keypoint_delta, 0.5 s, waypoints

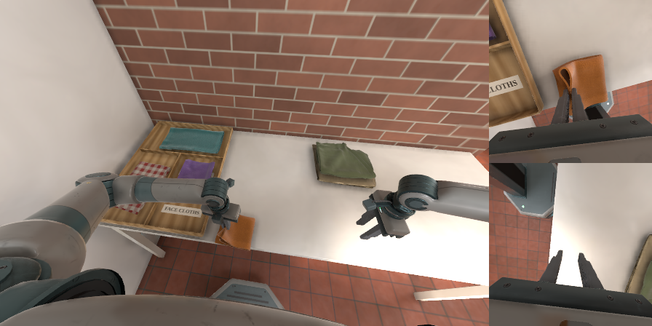R 423 637 222, 0 100 0, 14 0 99, 39. L -75 714 266, 5 100 -1, 96 -5 -26, 8. Base. Head 8 50. Camera 1577, 0 77 64, 100 0 0

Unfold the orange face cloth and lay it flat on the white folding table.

R500500500 L516437503490501505498499501 B500500500
